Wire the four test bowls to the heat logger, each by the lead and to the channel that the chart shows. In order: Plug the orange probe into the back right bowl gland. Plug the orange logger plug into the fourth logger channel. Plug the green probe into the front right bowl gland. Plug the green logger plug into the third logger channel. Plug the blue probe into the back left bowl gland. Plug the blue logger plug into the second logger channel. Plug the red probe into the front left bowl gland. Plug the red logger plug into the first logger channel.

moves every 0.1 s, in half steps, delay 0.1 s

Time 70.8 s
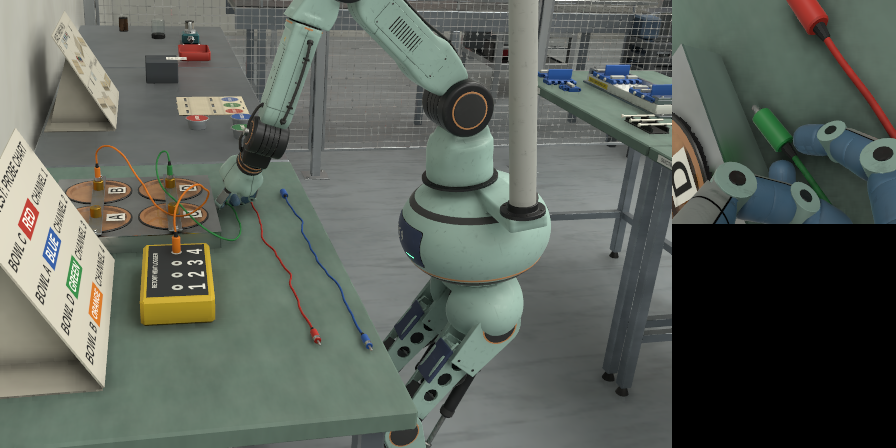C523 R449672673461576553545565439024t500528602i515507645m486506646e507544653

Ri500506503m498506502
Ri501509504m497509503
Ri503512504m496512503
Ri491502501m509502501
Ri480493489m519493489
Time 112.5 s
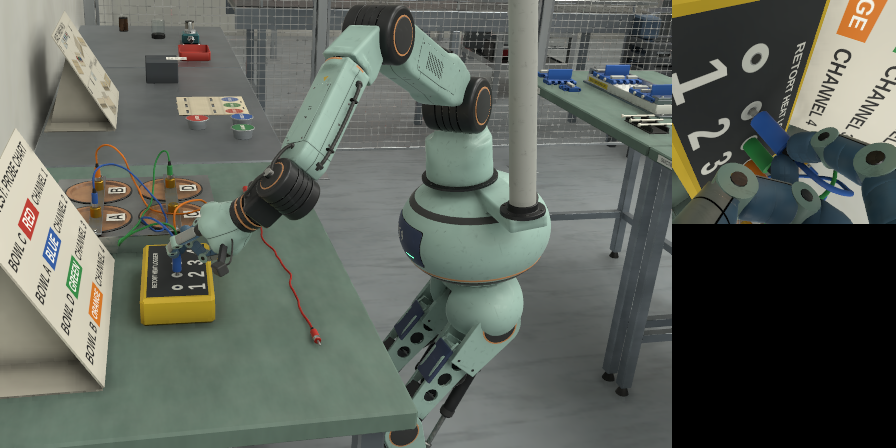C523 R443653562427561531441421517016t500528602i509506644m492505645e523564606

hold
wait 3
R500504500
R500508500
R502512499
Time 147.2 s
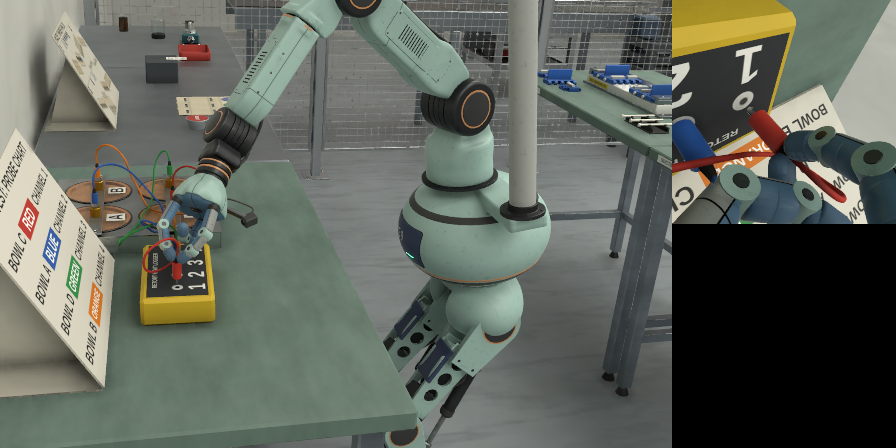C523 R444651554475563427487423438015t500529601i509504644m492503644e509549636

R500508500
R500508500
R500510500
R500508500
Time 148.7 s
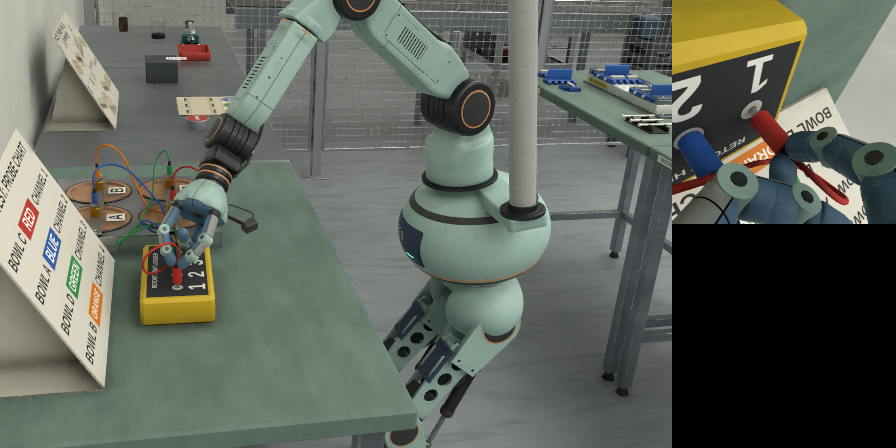C523 R445654554474563427487422438016t500529601i509505644m492504644e508550636

R500516503
R498518501500500500500
R500520500
R500520500i489494494
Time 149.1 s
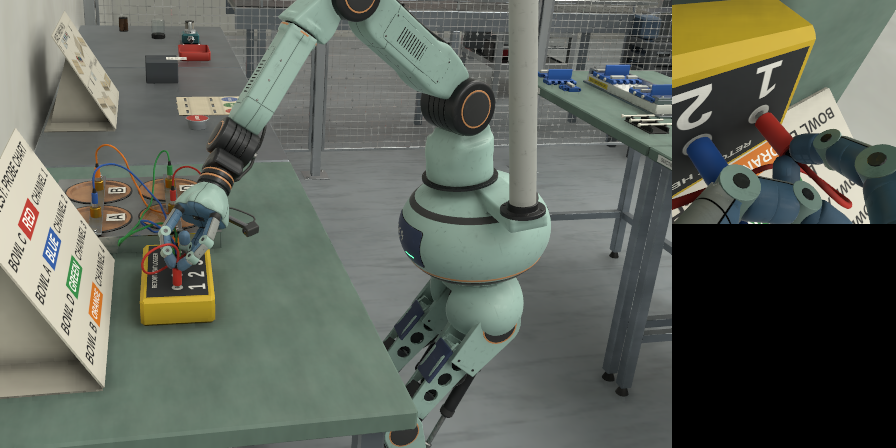C523 R445655555474562426488422439018t500529601i508509644m492507645e508551636

R500522500m513493493
R500524500t500500501
Rt500500502i489492494
R500510497m512491493
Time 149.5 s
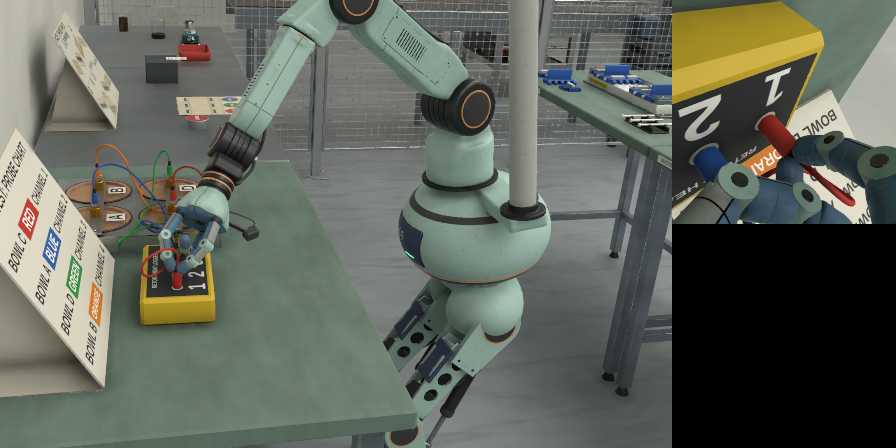C523 R445657555474562426488422439021t500529601i509511645m492509645e507552635

R499506496i489490493
R499502496
R499500496
R499500496
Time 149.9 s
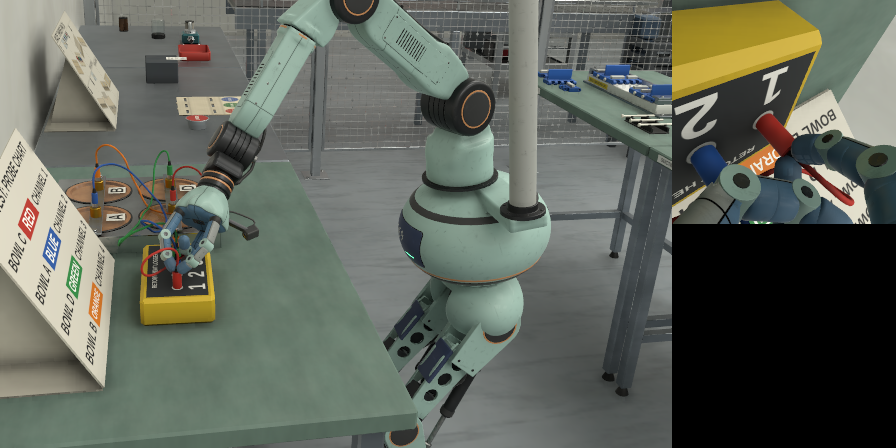C523 R445656555474562426488422439018t500529603i509509645m492507645e507552635

hold
hold
R500502500t500500499i492497496m508497496
Ri508505499m492505499
hold
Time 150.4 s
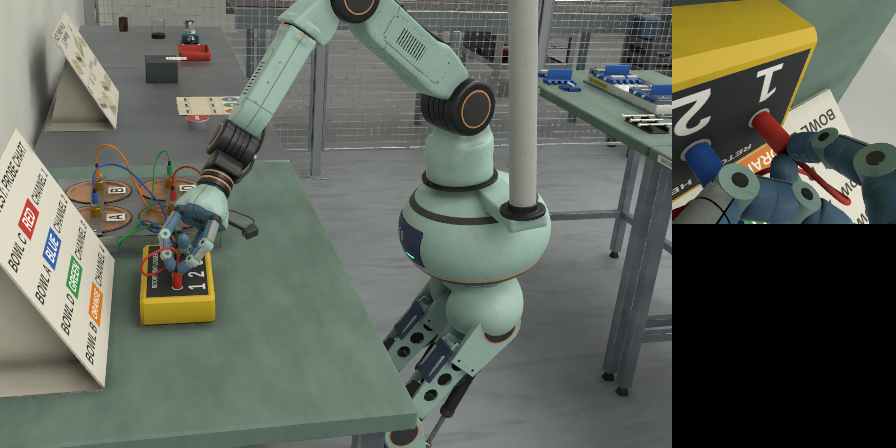C523 R445656554474562426488422438017t500529602i509506644m492505645e508551635

Rt500500501i508505499m492505499
Ri506503501m492504501
Ri501500502m498501502
Rt500499499i499498503m501499503
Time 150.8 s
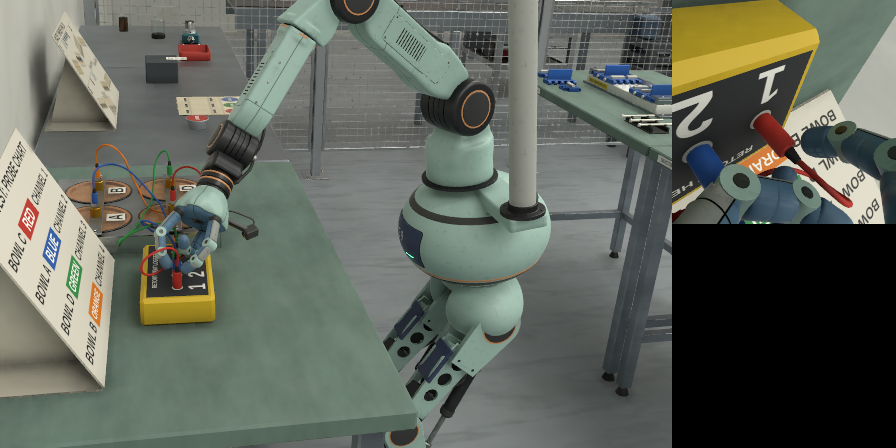C523 R445656554474563426488422438030t500529603i517511643m483510644e508551635

Rt500499498i497497502
hold
Rt500500499i498499501
hold
Rt500500501
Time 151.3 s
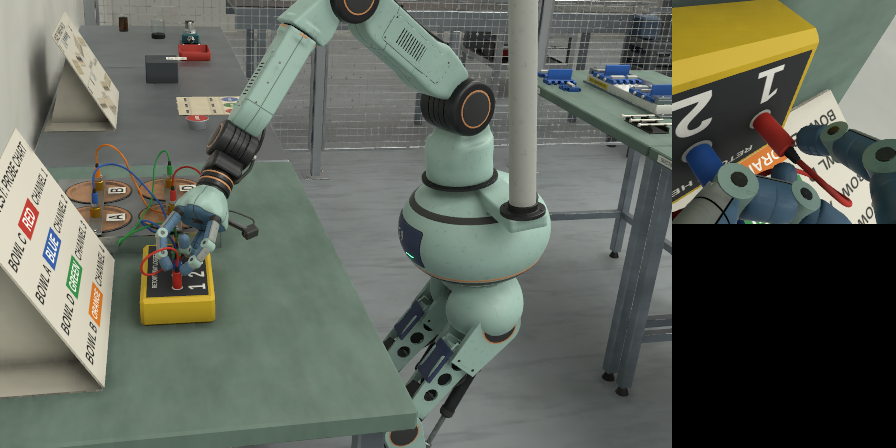C523 R445656554474563426488422438026t500528601i515509647m485509646e508551635

hold
R500498500
R502482506t500500501
R505460512
R510430518
R514408522
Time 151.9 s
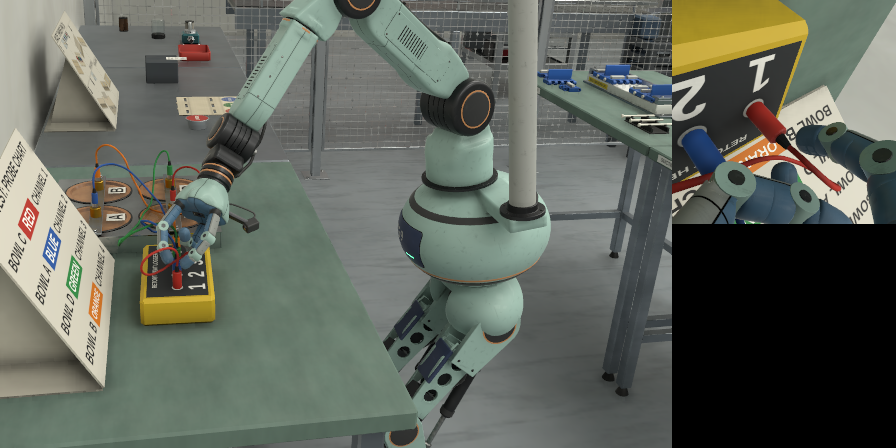C523 R445652555474562426488422438026t500528602i515509647m485509646e510548637

R515398524
R517398523
R517398520502498499500
R518396518
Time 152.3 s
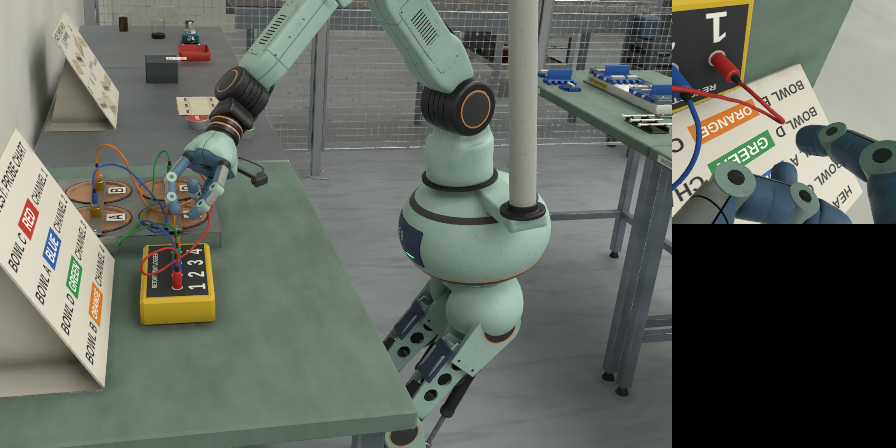C523 R448631560473562426488422439026t500528603i515509647m485509646e520536645

R521396519
R524400519
R530402522
R539410530
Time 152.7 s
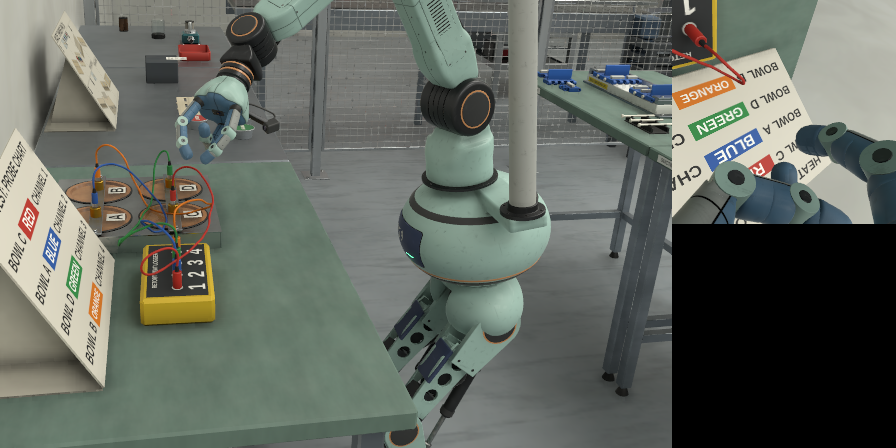C523 R452611564474562426488422438026t500528602i515509647m485509646e532526653

R556440544
R566470552
R544488536
R515498511
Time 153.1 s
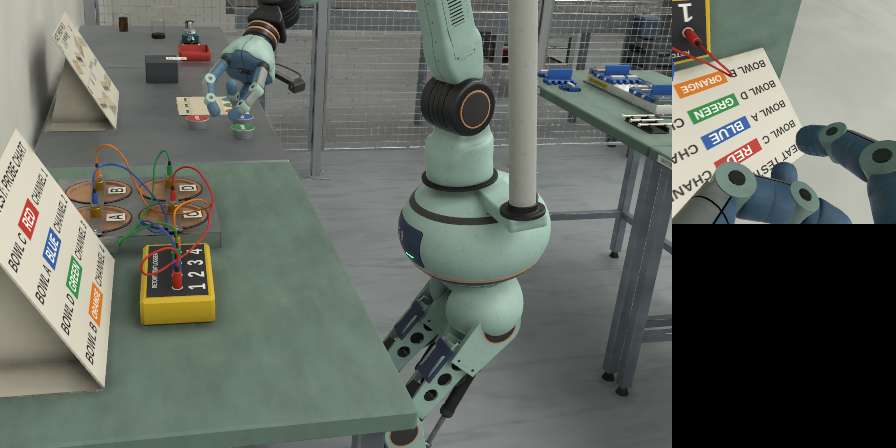C523 R463594573473562426488422438026t500528603i515509647m485509646e547519663

hold
hold
R528518523t500488521i502501500m499501500
R552538542t500455541i512507500m488507500
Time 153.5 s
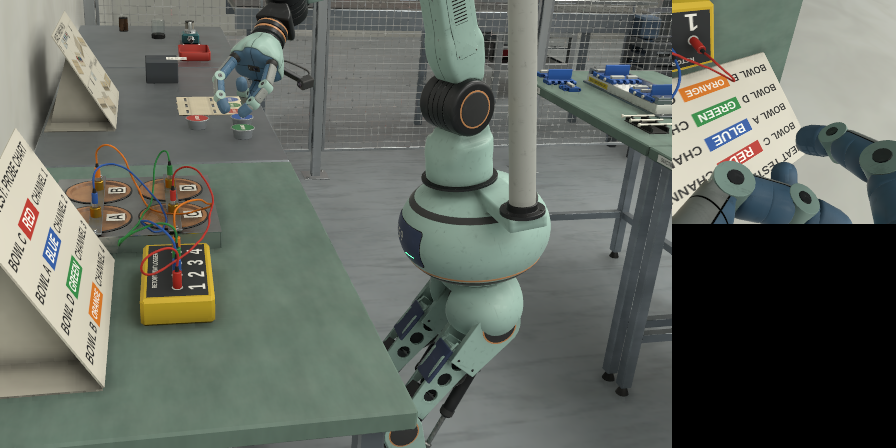C523 R465594574474562426488422438026t500528602i515509647m485509646e549519664

R544554536t500436539i522512500m478513500
R520562517t500432523i530517500m470517500
R504544505t500449507i534519500m466519500
Rt500453501i535520499m465520499
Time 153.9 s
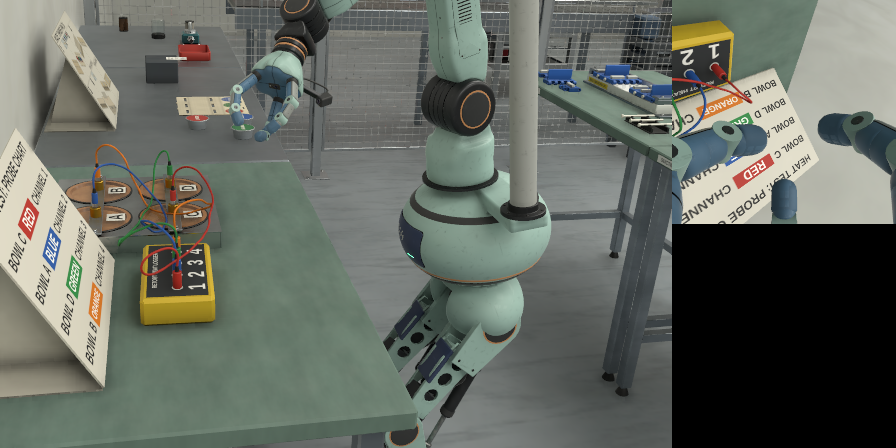C523 R474604581474562426488422438056t500469646i533519647m467519647e552518666

R501500502t500468500i528516499m473516499
R501500502
Rt500491499
Rt500495499m498501500
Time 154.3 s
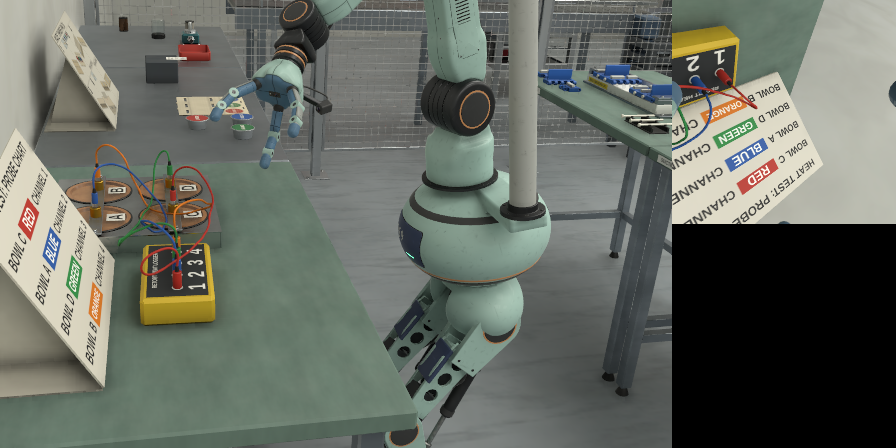C523 R474606582474563426488422438142t500422647i570540647m431540647e552518666

Rt500497500
Rt500499500
Rt500501500
hold
